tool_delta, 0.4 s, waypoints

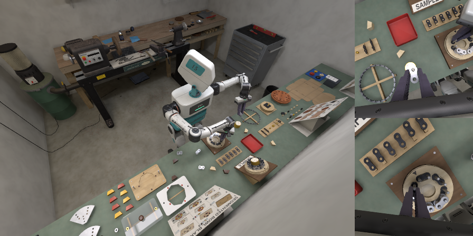R 382 1174 675, 0 100 0, -98 0 20, 6. L 549 1041 858, 8 96 -26, -95 -1 -30, 23. Base. Camera 2095, -1 79 61, 100 1 0

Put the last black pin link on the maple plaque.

R500499507500500500497 L500500500500500500495 B500500500
